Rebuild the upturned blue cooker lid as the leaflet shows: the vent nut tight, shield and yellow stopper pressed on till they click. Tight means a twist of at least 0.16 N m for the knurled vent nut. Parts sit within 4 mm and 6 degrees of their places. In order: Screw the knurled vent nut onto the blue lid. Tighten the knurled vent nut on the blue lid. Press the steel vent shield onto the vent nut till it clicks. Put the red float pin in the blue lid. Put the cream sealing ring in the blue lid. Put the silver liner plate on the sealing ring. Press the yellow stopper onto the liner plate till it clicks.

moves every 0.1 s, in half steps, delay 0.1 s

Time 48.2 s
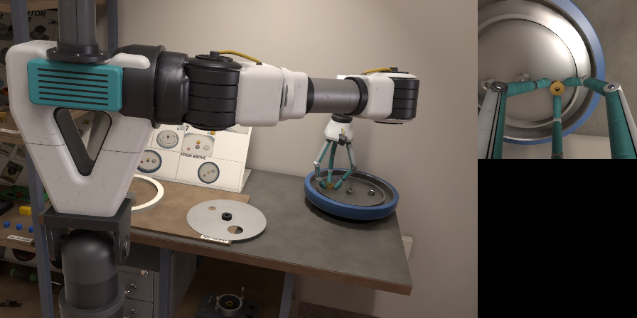C522 R581646561501600500413500549029t500480699i518510699m481510699e579553473

R497496497500372500500
R496496499502372501500
R498498499502372501500i501500500
R499498497500372500500
R499498497501372498500e499502504
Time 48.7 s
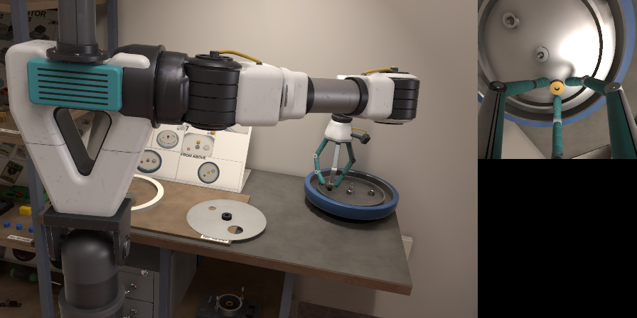C522 R581646562499600501406500465031t500478699i519511699m481511699e579553473

R496496499501372498500t500499500
R496494499500374500500
R497496497500374500500
R499496497500372500500
R499498497500372500500e498500506
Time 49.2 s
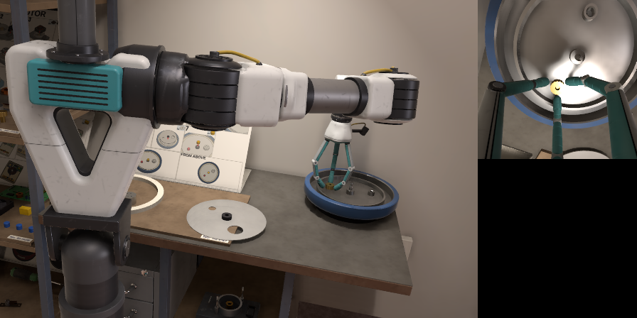C522 R580646562499600500484500401032t500477699i519511699m481511699e579553473

R499496497500372500500
R498496499500372500500
R496496499500372500500
R496496499500374500500
R497496497500374500500
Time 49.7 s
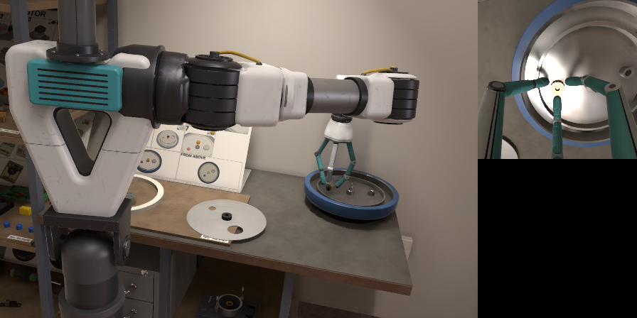C522 R580646562499600499572500431032t500477699i519511699m481511699e579553474

R497496497500372500500
R499496497500372500500e499500504
R499496497500372500500
R499496497500372500500
R497496497500372500500
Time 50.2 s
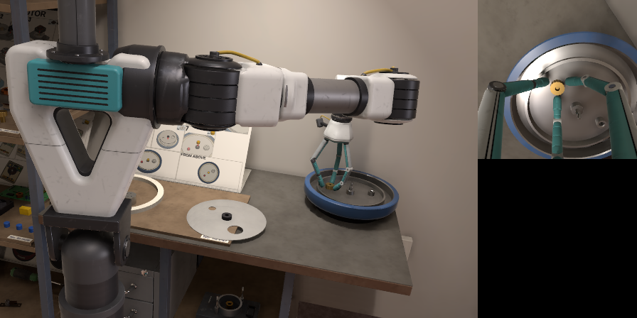C522 R580645561500600499598500519032t500477699i519511699m481511699e579553473

R497498497500376500500
R497496497500388500500
R496496499500408500500
R499496497500440500500
hold
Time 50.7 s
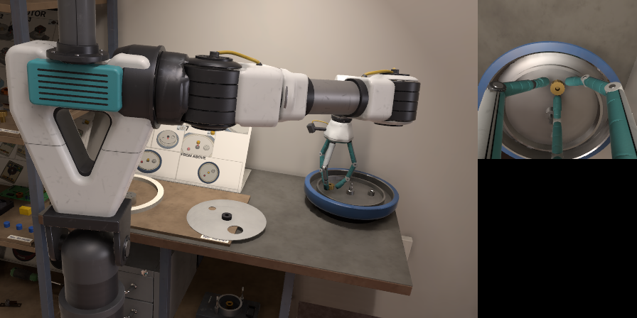C522 R581645561501600499556500583032t500477699i519511699m481511699e579554473

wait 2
R496496499
Rt500502500i498499500m502499500
R496498499500502500500t500504500i496498500m504498500
R496498499500504500500
R497498497500510500500t500504500i496498500m504498500
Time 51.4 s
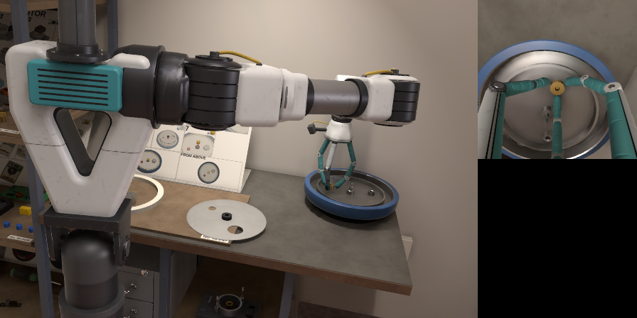C522 R581645561501600499546500589028t500479699i518510699m482510699e579554473

R497496497500516500500t500504500i496498500m500499500
R497496497500534500500t500504500i496498500e498496506
R497496497500554500500t500501500i497498499m504497499
R498496499500584500500t500505498i490495496m512494496
R499498497500606500500t500508497i486494495m515492495
